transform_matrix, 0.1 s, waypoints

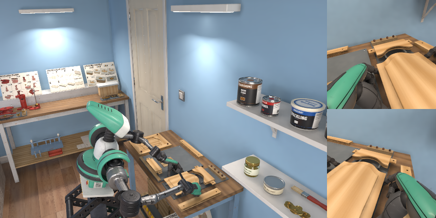R 513 -330 18, -3 49 -87, 100 7 0, 62, tips 15 -7 123, 15 98 126, 6 43 75, -10 40 66, -21 39 60. L 501 -145 16, 4 -49 -87, -100 -8 0, 72, tips 14 12 123, 15 -106 124, 6 -44 74, -10 -40 66, -22 -39 59. Base. Camera -80 -1442 1089, 33 86 -38, 93 -37 -2
right matrix: -0.060 0.998 -0.030 0.513 0.869 0.067 0.491 -0.330 0.492 0.003 -0.871 0.018; gripper: 0.062; thumb: 0.015 -0.007 0.123; index: 0.015 0.098 0.126; middle: 0.006 0.043 0.075; ring: -0.010 0.040 0.066; little: -0.021 0.039 0.060
left matrix: 0.067 -0.997 0.035 0.501 -0.867 -0.075 -0.492 -0.145 0.494 0.002 -0.870 0.016; gripper: 0.072; thumb: 0.014 0.012 0.123; index: 0.015 -0.106 0.124; middle: 0.006 -0.044 0.074; ring: -0.010 -0.040 0.066; little: -0.022 -0.039 0.059
base: 0.000 0.000 0.000

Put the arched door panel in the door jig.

right matrix: -0.059 0.998 -0.036 0.513 0.869 0.069 0.491 -0.325 0.492 -0.003 -0.870 0.018; gripper: 0.059; thumb: 0.017 -0.007 0.123; index: 0.015 0.091 0.127; middle: 0.006 0.043 0.074; little: -0.021 0.039 0.059
left matrix: 0.064 -0.997 0.033 0.500 -0.869 -0.072 -0.490 -0.147 0.491 0.002 -0.871 0.018; thumb: 0.015 0.012 0.123; index: 0.016 -0.106 0.124; ring: -0.010 -0.041 0.066; little: -0.021 -0.039 0.059
